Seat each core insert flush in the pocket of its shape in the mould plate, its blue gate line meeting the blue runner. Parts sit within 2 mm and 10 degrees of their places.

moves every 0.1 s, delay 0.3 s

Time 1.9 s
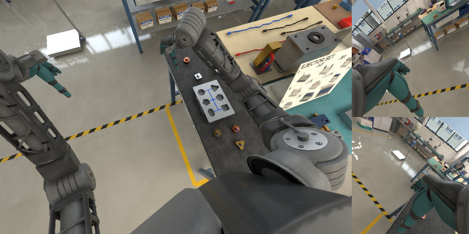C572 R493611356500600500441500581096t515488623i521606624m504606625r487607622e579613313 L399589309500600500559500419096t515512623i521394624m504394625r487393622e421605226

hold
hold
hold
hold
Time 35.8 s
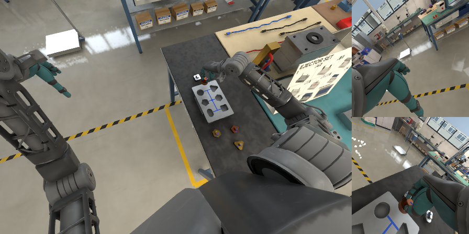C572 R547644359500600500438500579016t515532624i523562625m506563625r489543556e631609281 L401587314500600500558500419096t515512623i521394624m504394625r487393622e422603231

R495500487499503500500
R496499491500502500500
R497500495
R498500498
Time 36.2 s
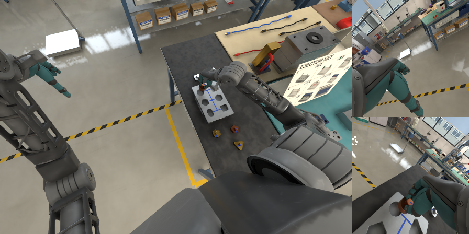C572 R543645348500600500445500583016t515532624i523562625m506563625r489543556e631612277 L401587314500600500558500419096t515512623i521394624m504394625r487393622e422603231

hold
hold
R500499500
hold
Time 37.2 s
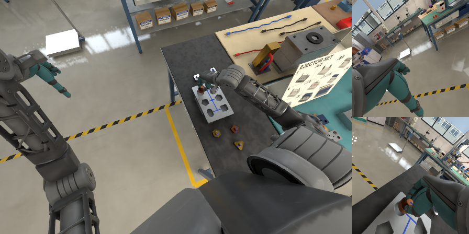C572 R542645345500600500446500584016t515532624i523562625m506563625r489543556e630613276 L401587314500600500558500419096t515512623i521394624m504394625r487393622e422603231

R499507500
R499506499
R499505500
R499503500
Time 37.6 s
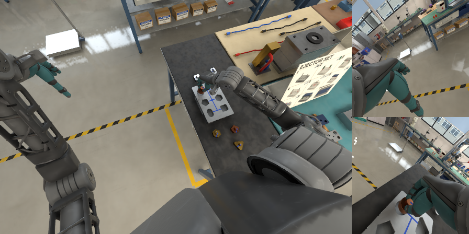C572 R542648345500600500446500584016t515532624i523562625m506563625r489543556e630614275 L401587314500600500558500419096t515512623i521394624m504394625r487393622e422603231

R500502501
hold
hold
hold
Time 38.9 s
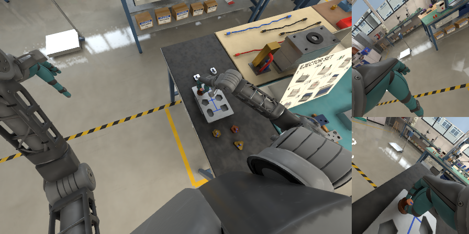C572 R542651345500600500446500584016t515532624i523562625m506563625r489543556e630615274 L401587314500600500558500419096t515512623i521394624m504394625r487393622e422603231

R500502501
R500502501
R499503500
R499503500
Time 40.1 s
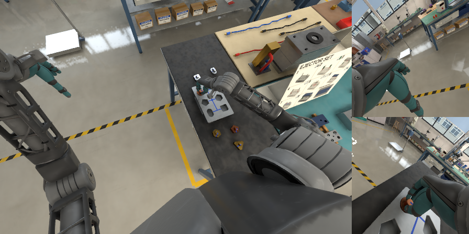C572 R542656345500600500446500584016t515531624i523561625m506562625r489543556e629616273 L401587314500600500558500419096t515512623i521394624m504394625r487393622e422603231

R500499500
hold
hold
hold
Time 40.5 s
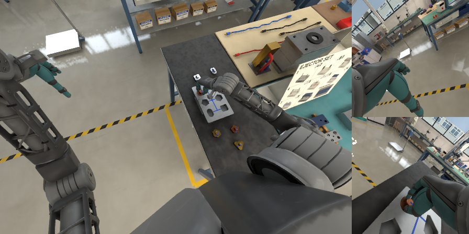C572 R542656345500600500446500584015t515531624i523561625m506562625r489543556e629616273 L401587314500600500558500419096t515512623i521394624m504394625r487393622e422603231

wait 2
R500500501t501507498i500497499m500498499
Rt500503500i500499500m500499500
Rt500499500i500501500m500501500
Rt500497500i500503500m500503500
Rt500495500i500505500m500505500
Rt500492500i500509500m500508500r500498504
Rt500495500i500507500r500499505
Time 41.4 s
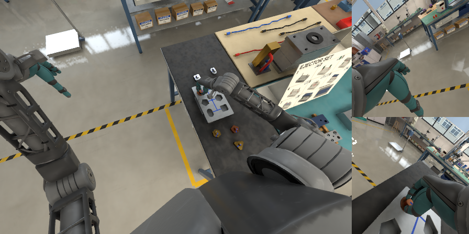C572 R542656345500600500446500584017t515530624i524562625m506562625r489543556e629616273 L401587314500600500558500419096t515512623i521394624m504394625r487393622e422603231

Rr501499505
Rr501499505
Rr501499505
Rr500499504
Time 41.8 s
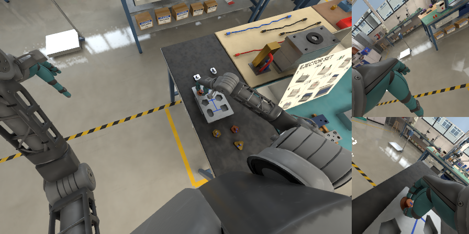C572 R542656346500600500446500584032t515523624i524570625m506570625r489541559e629616273 L401587314500600500558500419096t515512623i521394624m504394625r487393622e422603231

R500498500
R501496500
R501492500
R501489500
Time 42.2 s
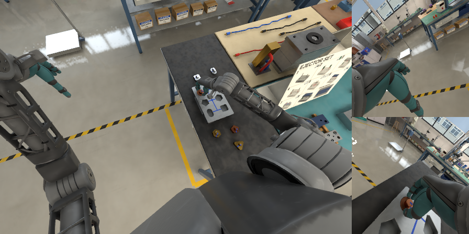C572 R542656345500600500446500584033t515523624i524571625m506571625r490541565e629616273 L401587314500600500558500419096t515512623i521394624m504394625r487393622e422603231

R500486501
R499486500
R499491500
R500497500
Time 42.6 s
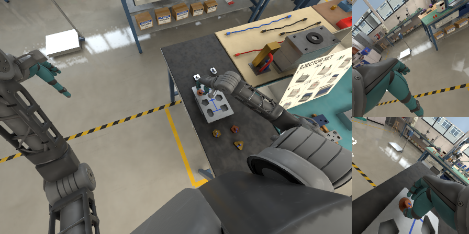C572 R542653345500600500446500584033t515523624i524571625m506571625r490540566e630615273 L401587314500600500558500419096t515512623i521394624m504394625r487393622e422603231

hold
hold
R500500501500499500500
R501500503500497500500
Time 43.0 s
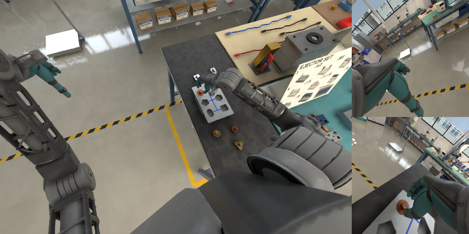C572 R542649346500600500446500584033t515523624i524571625m506571625r490540566e630614275 L401587314500600500558500419096t515512623i521394624m504394625r487393622e422603231

R501499505500494500500
R500499507500491500500
R499498510500488500500
R500497512500485500500
R499496514500483500500
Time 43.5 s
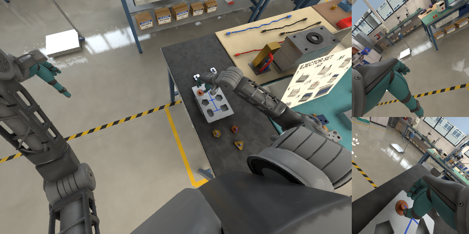C572 R542649347500600500443500582033t515523624i524571625m506571625r490540566e630613276 L401587314500600500558500419096t515512623i521394624m504394625r487393622e422603231

R499497514500483500500
R499497514500484500500
R499497514500484501500
R499497514500484501500
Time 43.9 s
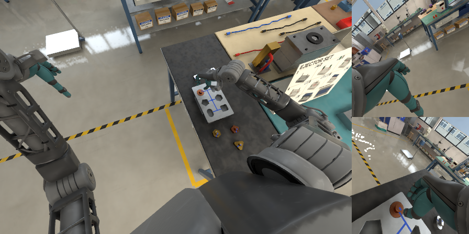C572 R542648351500600500427500568033t515523624i524571625m506571625r490540566e632608281 L401587314500600500558500419096t515512623i521394624m504394625r487393622e422603231

R499496514500483500500
R499497514500483500500
R499498514500484500500
R499501513500484500500
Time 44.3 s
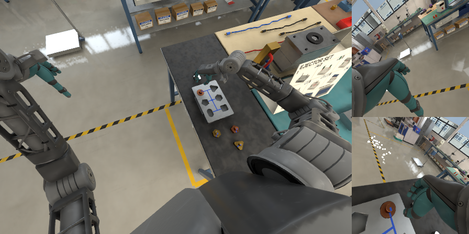C572 R541647357500600500413500549033t515523624i524571625m506571625r490540566e631603289 L401587314500600500558500419096t515512623i521394624m504394625r487393622e422603231

R498502512500483500500
R498502512500483500500
R498502513500484500500
R498503513500484500500
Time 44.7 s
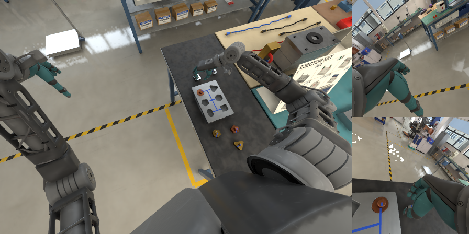C572 R541646363500600500404500526033t515523624i524571625m506571625r490540566e628600296 L401587314500600500559500419096t515512623i521394624m504394625r487393622e422603231

R498504513500484500500
R498504513500483500500
R498503513500483500500
R499503513500484500500
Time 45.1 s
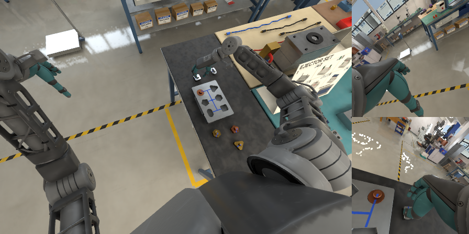C572 R540647368500600500400500502033t515523624i524571625m506571625r490540566e621602302 L401587314500600500558500419096t515512623i521394624m504394625r487393622e422603231

R499505512500485500500
R499509509500487500500
R499512505500490499500
R499512502501493499500
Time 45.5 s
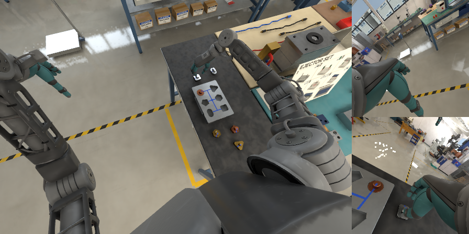C572 R540649374499600500402499478033t515523624i524571625m506571625r490540566e611605309 L401587314500600500559500419096t515512623i521394624m504394625r487393622e422603231

R499510501501496500500
hold
hold
hold
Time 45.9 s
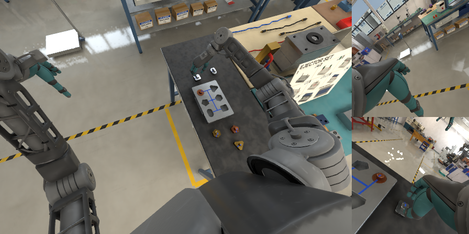C572 R539653377500600500407500463033t515523624i524571625m506571625r490540566e604606312 L401587314500600500558500419096t515512623i521394624m504394625r487393622e422603231

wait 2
R500501500
R501502500t500501500
R501504500
R501505500i500499500m500499500
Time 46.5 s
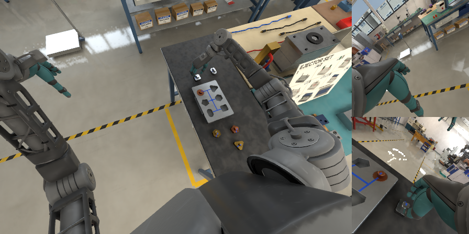C572 R539654377499600500408500462033t515523624i524571625m506571625r490540566e603606312 L401587314500600500558500419096t515512623i521394624m504394625r487393622e422603231

R500505500t500504500i500498500m500498500
R501505500t500501500i500499500m500499500
R501506500
R501506500i500499500m500499500
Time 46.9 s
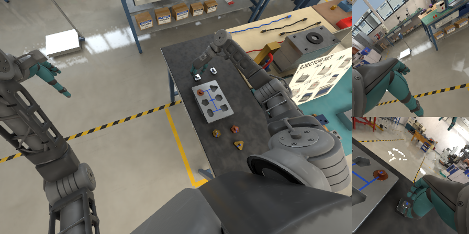C572 R539656377499600500408500462032t515523624i524571625m506571625r490540566e603606312 L401587314500600500558500419096t515512623i521394624m504394625r487393622e422603231

R500506500
R500506500t500501500
R500505500t500506499i500498499m500498499r500500499
R500504499t500501500i500499500m500499500r500500501
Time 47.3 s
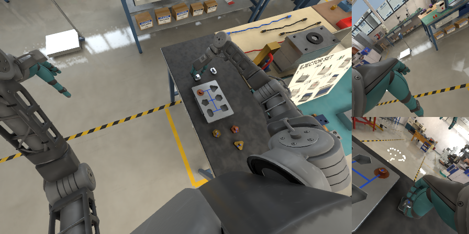C572 R540658377499600500408500462030t515525624i524569625m506570625r490540566e603607312 L401587314500600500558500419096t515512623i521394624m504394625r487393622e422603231

Rt500504499i500498500m500498500r500500499
Rt500498501i500500501m500500501
Rt500500501i500499500m500498500r500500501
Rt500503500i500495500m500495500r500500501
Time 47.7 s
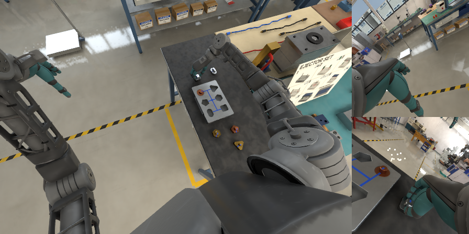C572 R540660377499600500408500462025t515528624i524567625m506568625r490540566e602608311 L401587314500600500558500419096t515512623i521394624m504394625r487393622e422603231

Rt500505500
Rt500505500i500495500m500495500
Rt500502500i500499500m500499500
Rt500506498i500498499m500498499r500500498
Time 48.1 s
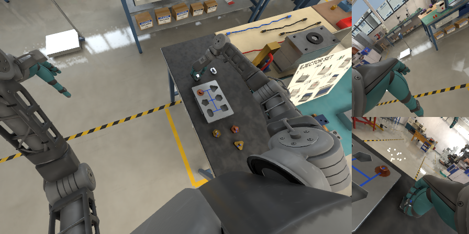C572 R539660376499600500408500462021t515529624i524565625m506564625r490540566e602608311 L401587314500600500558500419096t515512623i521394624m504394625r487393622e422603231

Rt501507498r500500497
Rr500500497
Rt501507498i499496499m500496498r500500497
Rt501508498m500495498r500500497
Rt501509497i499495499r500500497
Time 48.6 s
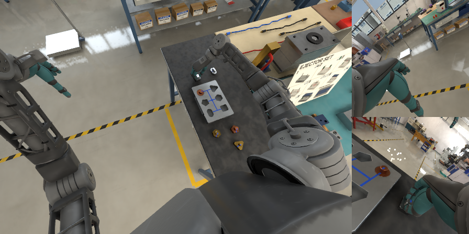C572 R540660377500600500408500462015t515532624i524562625m506562625r490540564e602608311 L401587314500600500558500419096t515512623i521394624m504394625r487393622e422603231

Rr500500497
Rr500501497
hold
Rr500501498
hold
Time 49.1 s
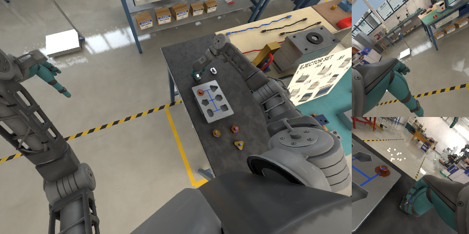C572 R540660377500600500408500462014t515532624i523561625m507562625r490540560e602608311 L401587314500600500558500419096t515512623i521394624m504394625r487393622e422603231

hold
R500498500r500501499
R501495500
R501491500
R501487500
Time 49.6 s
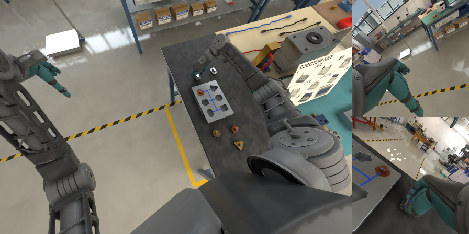C572 R540660376499600500408500462014t515532624i523561625m507562625r490542557e602608311 L401587314500600500558500419096t515512623i521394624m504394625r487393622e422603231

R500483500
R500479500
R501476499
R502476498
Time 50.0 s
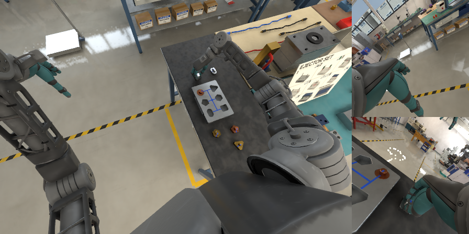C572 R540657376500600500408500462014t515533624i523561625m507562625r490542556e603607311 L401587314500600500558500419096t515512623i521394624m504394625r487393622e422603231

R506481493
R510487487
R514492481
R516493479
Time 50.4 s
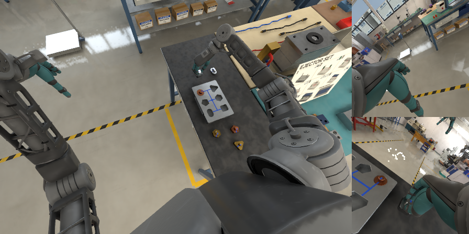C572 R540649376500600500408500462014t515533624i523561625m507562625r490542556e606604312 L401587314500600500558500419096t515512623i521394624m504394625r487393622e422603231

R517493478499501500500e529486486
R518493479
R518495479
R516497478
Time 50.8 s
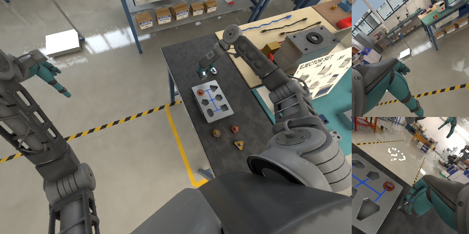C572 R546644367500600500407500462014t515533624i523561625m507562625r490542556e615602307 L401587314500600500558500419096t515512623i521394624m504394625r487393622e422603231

R514499477
R514499477500501500500
R513500477
R513500477t500509498m499496499r500501499
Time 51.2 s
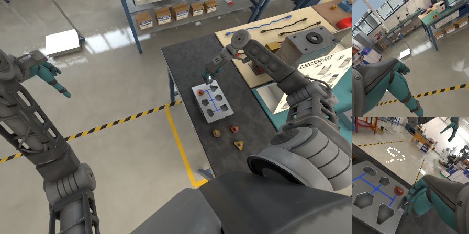C572 R550645355500600500407500462014t515533624i523561625m507562625r490542556e624598297 L399590309500600500559500419096t515512623i521394624m504394625r487393622e420605226

R513501477
R515501477499501500500
R516501477
R516501477e509509472
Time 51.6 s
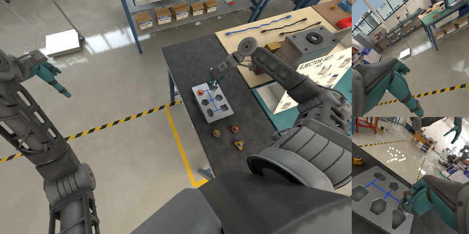C572 R556645346500600500407500463014t515533624i523561625m507562625r490543556e632597288 L399590309500600500559500419096t515512623i521394624m504394625r487393622e420605226

R515502476i500495498m500495498e508508472
R514504476500501500500t501505499i500498500m500497499e507508471
R513504475t500493503i501503502m501503502r500497511
R511502480t499492503
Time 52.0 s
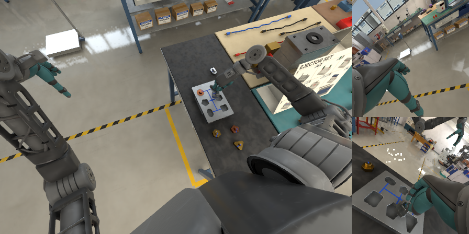C572 R562646336499600500407499464006t515538623i523558624m506559624r490543555e636602277 L399590309500600500559500419096t515512623i521394624m504394625r487393622e420605226

R506501490
Ri500501500m500501500
Rt500499500
R500500500500500500500i500501500
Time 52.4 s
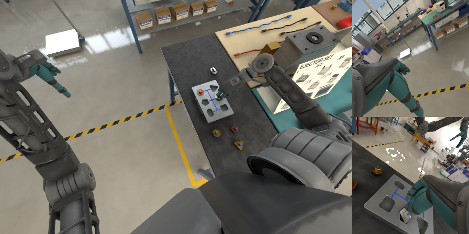C572 R570644329499600500406499466010t515535624i524559626m507560625r490540565e640603268 L401587314500600500558500419096t515512623i521394624m504394625r487393622e422603231

Rt500493501i500510502m499495496
Rt500479502i498524503m499484482
Rt500464501i495535501m499481463
Rt500462498i494530498m502490460
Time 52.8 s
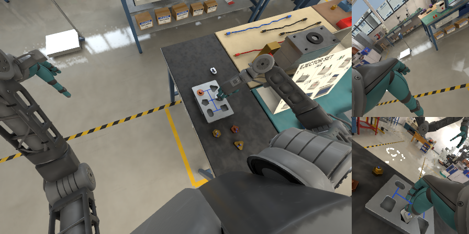C572 R570645329499600500406499466012t515533625i524561626m506560625r490540566e640603267 L401587314500600500558500419096t515512623i521394624m504394625r487393622e422603231

Ri495522495m502498472
Rt500487497i495511496m500502485
hold
hold
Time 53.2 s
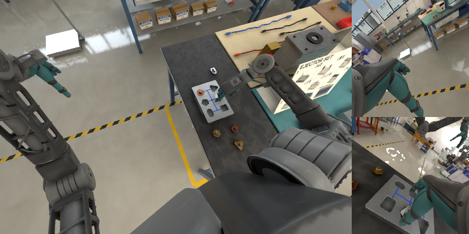C572 R570645329499600500406499466058t515496625i519597627m506542584r490540566e640603267 L401587314500600500558500419096t515512623i521394624m504394625r487393622e422603231

Ri500504499
hold
L500499500
Re500497499 L500497500e500497500
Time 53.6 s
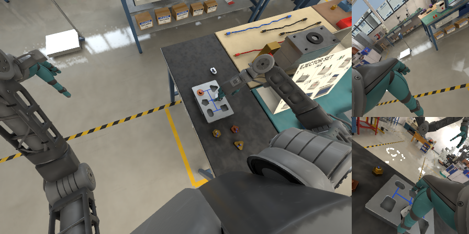C572 R570645329499600500406499466069t515488623i515602625m506543575r490540566e640603267 L401587314500600500558500419096t515512623i521394624m504394625r487393622e422603231

R500501500e500494499 L500494500e500494500
R500501500e499492499 L500491500e500491500
Re499491499 L500489500e500489500
Re499488499 L500486500e500486500
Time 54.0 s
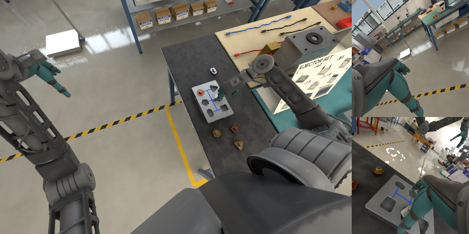C572 R568647325499600500406499465071t515488623i515605624m506543575r490540566e638605264 L399589309500600500559500419096t515512623i521394624m504394625r487393622e420605226

Re499486498 L500484500e500484500
Re498485498 L500482500e500482500
Re498484499 L500481500e500481500
Re498483499 L500480500e500480500
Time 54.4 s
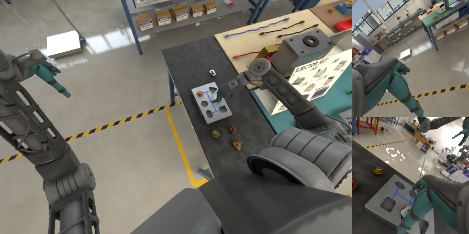C572 R568651326499600500406499465071t515488623i515605624m506543575r490540566e638605264 L399588311500600500559500419096t515512623i521394624m504394625r487393622e420604228

Re498483499 L500479500e500479500
Re498483500 L500478500e500478500
Re497483500 L500477500e500478501
Re497483500 L500477500e500478500
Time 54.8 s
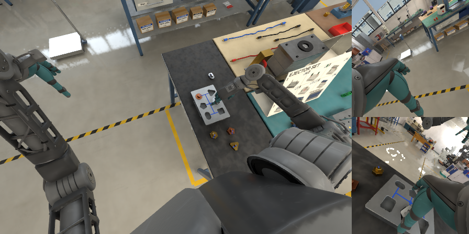C571 R567660327499600500406499466071t515488623i515605624m506543575r490540566e635607264 L398588313500600500558500419096t515512623i521394624m504394625r487393622e418605230

Re497483500 L500478500e500478500
Re497484500 L500480500e500479499
Re496484500 L500481500e500480499
Re496485501 L500482500e500481499
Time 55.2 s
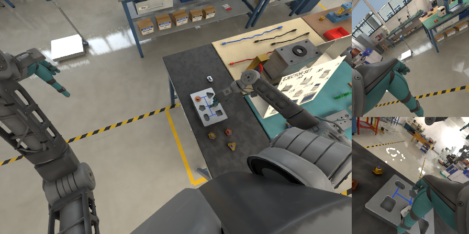C572 R573668329499600500406499466071t515488623i515605624m506543575r490540566e640607266 L404586314500600500558500419096t515512623i521394624m504394625r487393622e424603231

Re496487501 L500483500e500483499
Re497490500 L500486500e500486500
R500499500e497492500 L500488500e500488500
Re498493500 L500491500e500491500
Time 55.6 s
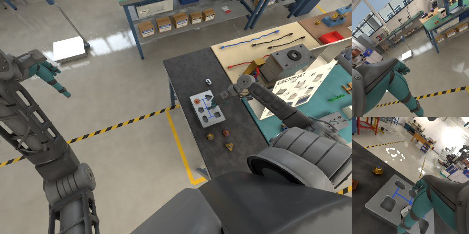C572 R567679327499600500406499465071t515488623i515605624m506543575r490540566e633612265 L398589310500600500559500419096t515512623i521394624m504394625r487393622e419606227

L500493500e500493500
L500496500
hold
hold
